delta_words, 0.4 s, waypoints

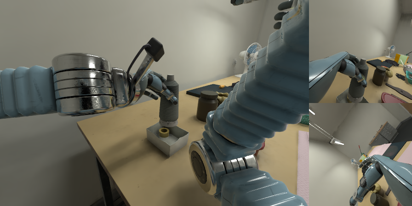R 214 -87 299, -35 -5 94, 93 4 35, 108, tips 16 23 126, 25 155 127, 7 155 127, -11 156 122, -28 156 103. L 46 111 354, 78 60 19, 11 17 -98, 45, tips 16 -59 127, 24 -120 127, 6 -121 127, -11 -118 122, -28 -119 106. Camera 285, 0 36 93, 100 0 0

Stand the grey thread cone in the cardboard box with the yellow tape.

R right 0 L right 4 down 6 near 9 tipaway 0 close 14t500496500i500505500m500503500r500501500l500500500
